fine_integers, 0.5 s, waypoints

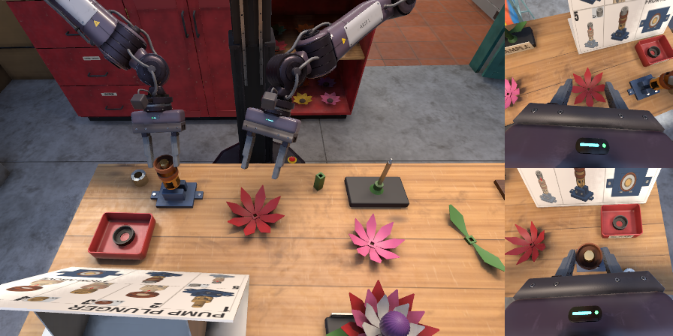R 450 -247 147, 59 -3 -80, -5 -100 0, 50. L 517 -19 177, 56 -31 -77, -47 -88 0, 61. Base. Camera 927 -45 678, -64 1 -77, 6 100 -4
45016,-24687,14659,29654,-794,9769,4987,51663,-1871,17741,27195,-6833,9853,6147,0,0,0

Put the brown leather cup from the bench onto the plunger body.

44992,-24696,14585,29705,-772,9670,6360,51689,-1816,17722,27195,-6831,9850,6147,-6,47,-3
